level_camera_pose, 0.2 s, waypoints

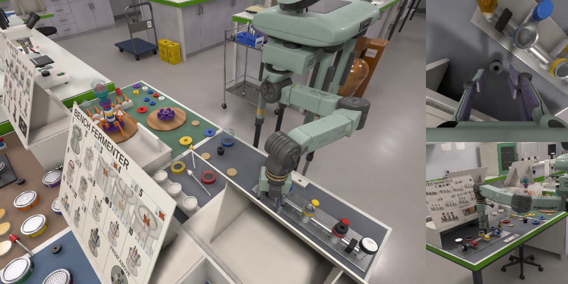R 169 655 434, 0 100 0, 98 0 -18, 48. Base. Camera 729, -1 66 75, 100 2 0
R542664359500600500598500482048 B500500500

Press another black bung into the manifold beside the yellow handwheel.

R542670359500600500598500482048
